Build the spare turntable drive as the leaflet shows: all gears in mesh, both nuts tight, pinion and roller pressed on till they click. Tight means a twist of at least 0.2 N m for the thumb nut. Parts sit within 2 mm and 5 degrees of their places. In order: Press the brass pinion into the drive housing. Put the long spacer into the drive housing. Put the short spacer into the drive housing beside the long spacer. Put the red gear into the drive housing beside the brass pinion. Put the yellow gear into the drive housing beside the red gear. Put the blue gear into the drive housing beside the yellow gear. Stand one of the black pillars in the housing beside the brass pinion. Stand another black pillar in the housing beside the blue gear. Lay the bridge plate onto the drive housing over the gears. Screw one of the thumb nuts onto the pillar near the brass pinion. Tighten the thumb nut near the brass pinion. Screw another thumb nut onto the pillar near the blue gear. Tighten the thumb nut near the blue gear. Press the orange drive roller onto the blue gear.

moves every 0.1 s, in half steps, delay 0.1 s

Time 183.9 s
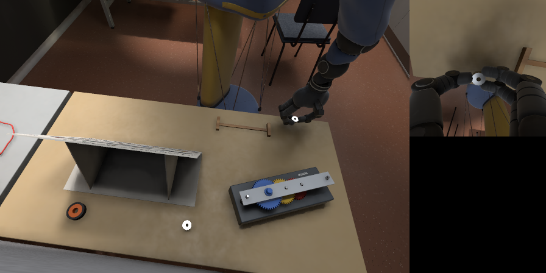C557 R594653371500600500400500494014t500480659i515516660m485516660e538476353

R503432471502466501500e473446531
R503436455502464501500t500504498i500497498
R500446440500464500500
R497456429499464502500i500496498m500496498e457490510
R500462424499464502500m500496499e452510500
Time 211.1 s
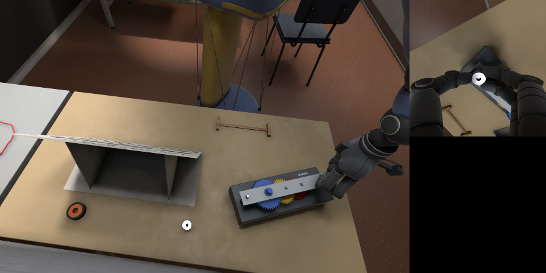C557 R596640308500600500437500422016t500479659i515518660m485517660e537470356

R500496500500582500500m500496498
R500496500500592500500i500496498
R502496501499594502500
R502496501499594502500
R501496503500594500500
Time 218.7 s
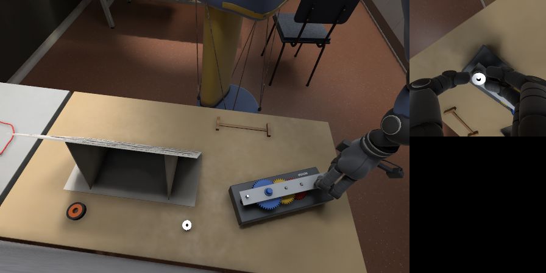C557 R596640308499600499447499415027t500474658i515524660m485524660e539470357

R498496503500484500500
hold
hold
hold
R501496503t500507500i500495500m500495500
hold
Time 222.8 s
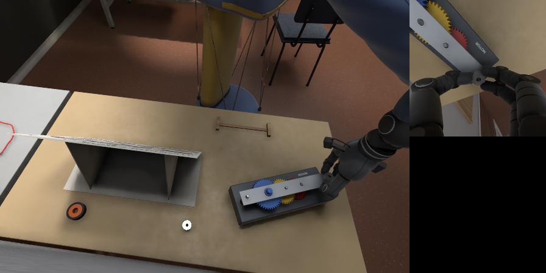C557 R596641307501600500569499572013t500480658i515515660m485516660e506502348

R501496503500594500500e494528494
R501496503500594500500
R500494504500594500500
R501496503500596500500
R501496503500596500500e496522495
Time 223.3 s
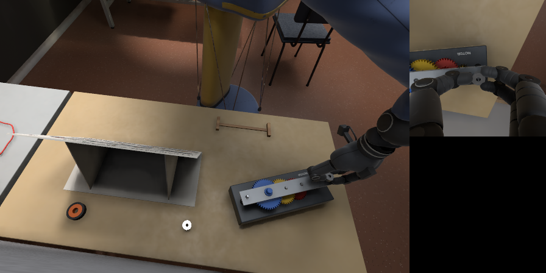C557 R596641307501600499598499482013t500479658i515514660m485516660e504508347

R500494504500590500500
R500496504501584498500
R500496504501570498500
R500494504500554500500
R500496504500534500500
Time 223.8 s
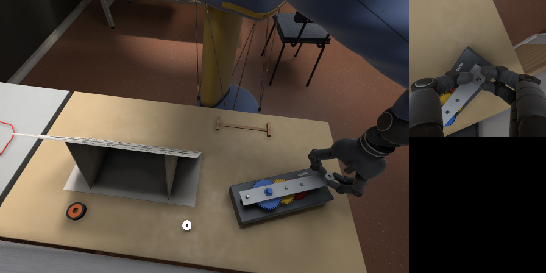C557 R596641308501600499563499422013t500479658i515514660m485516660e502511347

R500496504500516500500
Ri500497498m500497499
Rt500503499
hold
Rt500502499i500498499m500498499
Rt500500499i500499500m500499500
Rt500499500i500501500m500501500
Rt500497500i500503500m500503500
Rt500496500i500504500m500504500
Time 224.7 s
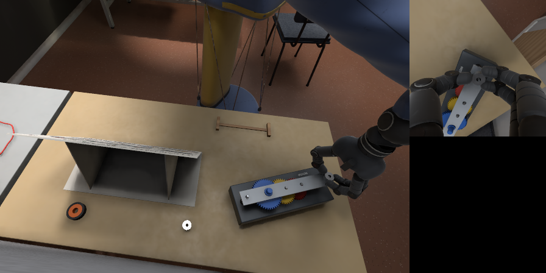C557 R596641308501600499557499418016t500478658i515516660m485517660e502511347

Rt500494500i500508500m500507500
Rt500497500i500508500m500507500
Rt500499500i500505500m500504500
hold
hold
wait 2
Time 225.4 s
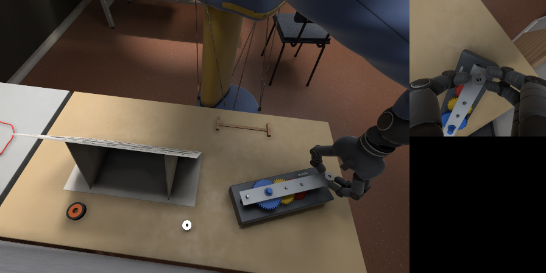C557 R596641308501600499557499418028t500474658i515524660m485524660e502511347

R499496502500492500500
R499496502500476500500e504508498
R499496502500456500500
R499496502500436500500
R501494503500420500500
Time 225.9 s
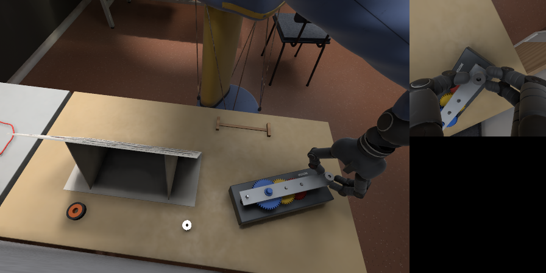C557 R596641307501600500580499440028t500474658i515524660m485524660e502511347

R501496503500410500500
R499498502500406500500
R500496500500404500500e512488500
R499496502500404500500
R497496501500404500500
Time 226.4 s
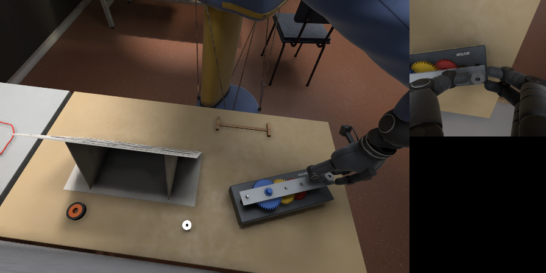C557 R596641307501600501595499532028t500474658i515524660m485524660e505506347

R500494500500402500500
R499496502500402500500
R501496503500404500500e519484499
R501496503500404500500
R501496503500404500500
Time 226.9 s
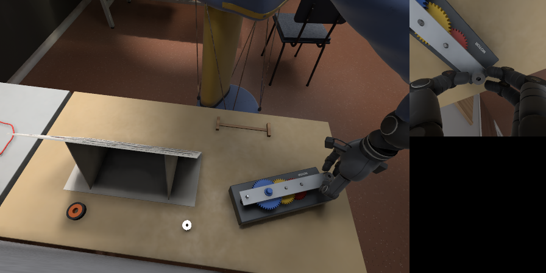C557 R596641307500600502532498595028t500474658i515524660m485524660e510499348

R502494501498402499500
R501496503499400497500
R500496504500398500500
R500496504500398500500
R502496504500398500500
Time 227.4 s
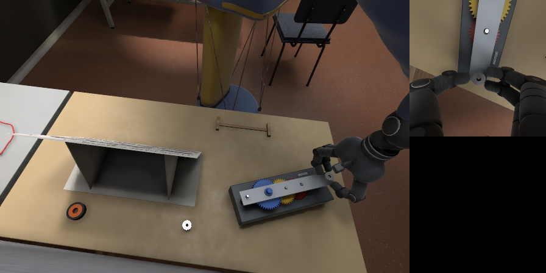C557 R596641307499600501441498581028t500474658i515524660m485524660e518489349

R500498504500398500500
R500496504501400498500
R500496504501400498500e526478506
R500494504499398497500
R500496504499398497500
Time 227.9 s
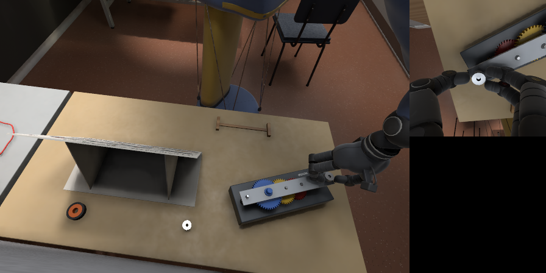C557 R596641308499600501400499508028t500474658i515524660m485524660e526480352

R501496503498398499500
R500496504500400500500
R498496503500406500500
R498496503500416500500
R498496503500434500500
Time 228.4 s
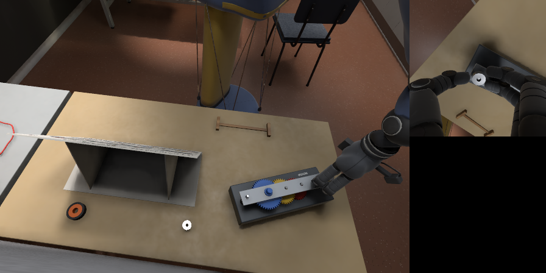C557 R596641308499600500436499423028t500474658i515524660m485524660e538471356

R498496503501452498500
R496496502501474498500
R499496502
hold
hold
Rt500505501i500496500m500497500
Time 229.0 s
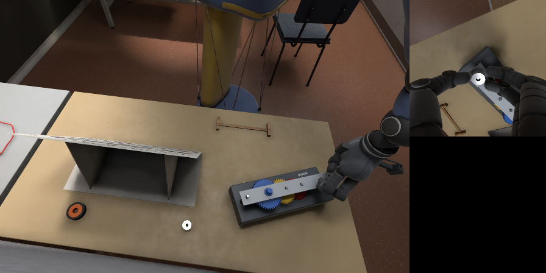C557 R596641308500600500450500413028t500474658i515524660m485524660e540469357

Rt500507501i500495500m500495500
Rt500506500i500495500m500495500
Rt500499500i500494500m500495500
Rt500498499i500495500m500495500
Ri500494500m500495500
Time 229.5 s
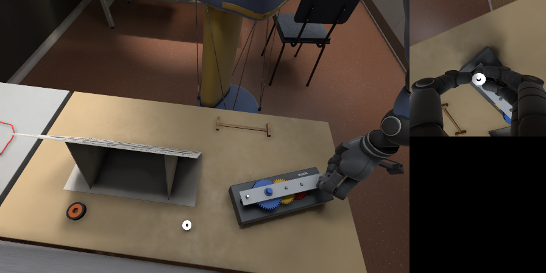C557 R596641308500600500450500414018t500477659i515517661m485518660e540469357

Rt500501499i500499499m500500499
Rt500505498i500499498m500499498
Rt500507497i500498498m500497498
Rt500507497i500496498m500496498
Rt500507497i500495498m500495498
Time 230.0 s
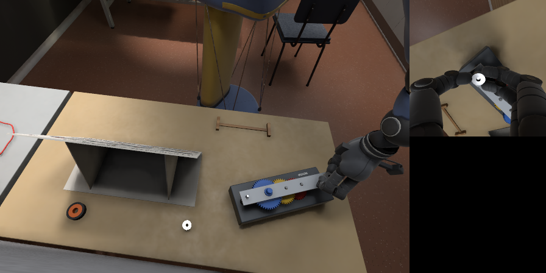C557 R596641308500600500450500413015t500479658i515516660m485517659e540469357

Ri500494498
Rm500494498
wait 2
R498496503500510500500
R500496504500520500500
R501496503500534500500
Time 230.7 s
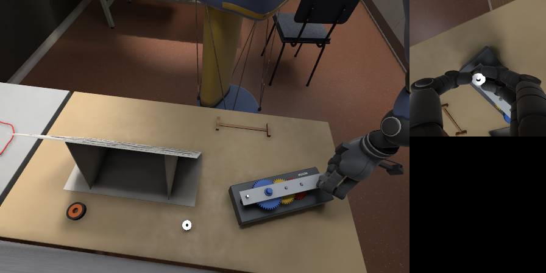C557 R596641308499600500444500417014t500479658i515515660m485517660e539470357

R501496503498546499500
R501496503498554499500
R501496503500558500500
R501496503500562500500
R500496504500562500500
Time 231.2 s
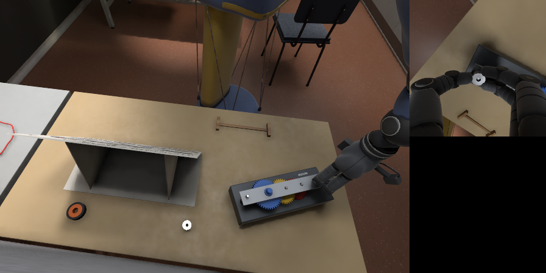C557 R596641307500600500413500450014t500479658i515515660m485517660e532474354

R500496504500562500500
R500496504500562500500
R500496504500562500500
R500496504500562500500
R500496504500562500500
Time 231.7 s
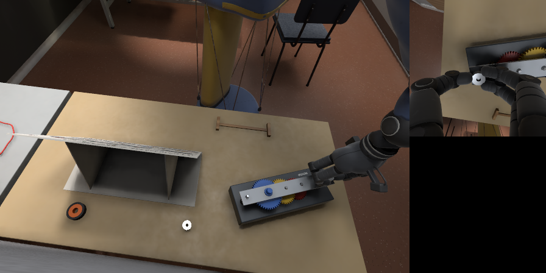C557 R596641307500600500400500507014t500479658i515515660m485517660e525480352

R500496504498562499500
R501496503497562501500
R501496503500562500500
R502496504500562500500
R500496504500562500500
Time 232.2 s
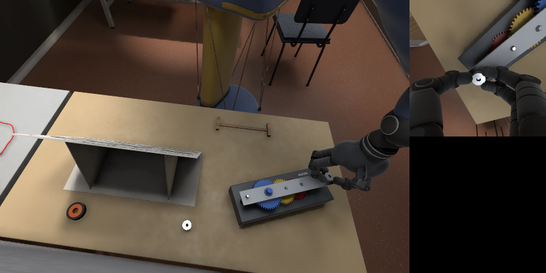C557 R596641307500600500425500566014t500479658i515515660m485517660e519486350

R501496503500562500500
R501496503500562500500
R501496503498562499500e484532491
R501496503498562499500
R501496503500562500500
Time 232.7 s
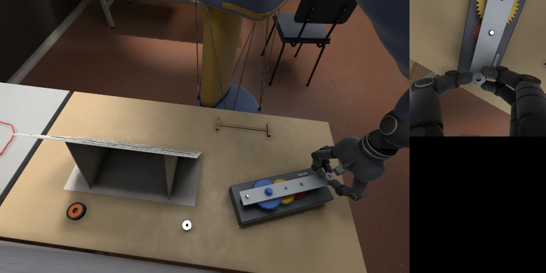C557 R596641307501600500468500595014t500479658i515515660m485517660e513493349

R501496503500562500500
R501496503500562500500
R501496503500562500500
R501496503500564500500
R501496503500564500500
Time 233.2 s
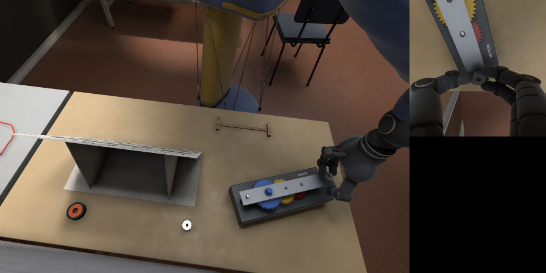C557 R596641307501600500533500595014t500479658i515515660m485517660e510498348

R501496503499562502500e494522494
R501496503499562502500
R501496503500562500500
R501496503500562500500
R499496502500562500500
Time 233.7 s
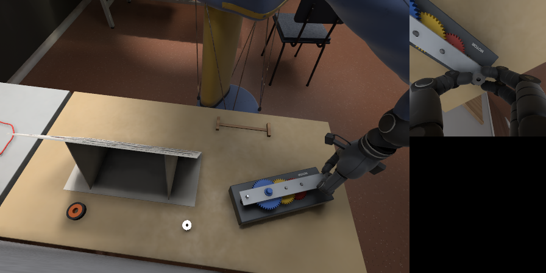C557 R595641307500600500576500565014t500479658i515515660m485517660e507502347

R501496503500562500500
R501496503498562499500
R501496503498562499500
R501496503500562500500e499522495
R501498503500562500500
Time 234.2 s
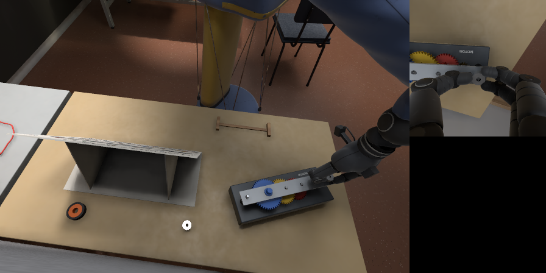C557 R595641307500600499599500512014t500479658i515515660m485517660e505506347

R501496503500562500500
R501496503500562500500
R501496503500562500500
R501496503500562500500
R501496503500558500500
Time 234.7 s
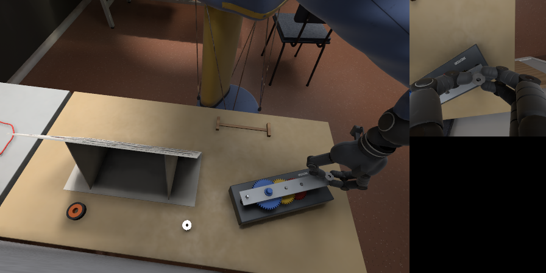C557 R596641308500600499589500454014t500479658i515515660m485517660e504509346

R499496502500552500500
R499496502500540500500
R499496502500528500500
R499496502500516500500
hold
